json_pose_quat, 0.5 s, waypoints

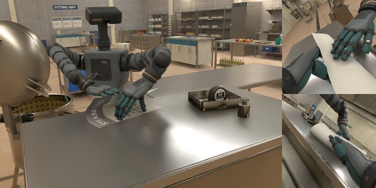R 476 240 1164, 8 47 -88, 23 85 47, 30, tips 55 104 75, 27 144 96, 5 154 102, -17 145 97, -39 121 88. L 543 340 1185, -9 -16 -98, -77 64 -4, 96, tips 15 10 124, 21 -104 124, 4 -104 126, -13 -104 122, -28 -102 104. Camera 1368 670 1509, -91 -32 -28, -32 95 -4
{"right": {"position": [0.476, 0.240, 1.164], "rotation": [0.011, 0.124, 0.961, 0.245], "gripper": 0.030, "thumb": [0.055, 0.104, 0.075], "index": [0.027, 0.144, 0.096], "middle": [0.005, 0.154, 0.102], "ring": [-0.017, 0.145, 0.097], "little": [-0.039, 0.121, 0.088]}, "left": {"position": [0.543, 0.340, 1.185], "rotation": [0.073, 0.422, -0.902, 0.055], "gripper": 0.096, "thumb": [0.015, 0.010, 0.124], "index": [0.021, -0.104, 0.124], "middle": [0.004, -0.104, 0.126], "ring": [-0.013, -0.104, 0.122], "little": [-0.028, -0.102, 0.104]}}

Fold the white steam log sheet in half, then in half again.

{"right": {"position": [0.477, 0.242, 1.157], "rotation": [0.010, 0.123, 0.962, 0.245], "thumb": [0.056, 0.103, 0.075], "index": [0.027, 0.143, 0.096], "middle": [0.005, 0.153, 0.102], "little": [-0.039, 0.122, 0.086]}, "left": {"position": [0.537, 0.381, 1.219], "rotation": [0.016, 0.425, -0.905, 0.016], "thumb": [0.015, 0.011, 0.124], "middle": [0.004, -0.104, 0.125], "little": [-0.028, -0.102, 0.103]}}
